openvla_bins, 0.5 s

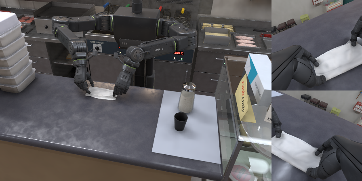R -216 -9 1134, 38 73 57, -22 67 -71, 22, tips 13 15 105, 13 63 105, 5 37 63, -8 34 56, -17 33 50. L -96 7 1114, -35 63 70, 21 -67 71, 15, tips 12 -20 104, 13 -58 105, 5 -36 62, -8 -34 55, -18 -33 50. Camera 1900, 1 -80 -60

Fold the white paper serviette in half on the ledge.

128 129 130 118 127 129 71 128 128 128 128 128 128 128 128 128 128 128 128 128 128 128 127 129 130 118 126 130 46 128 128 128 128 127 128 128 128 128 128 128 128 128 128 128
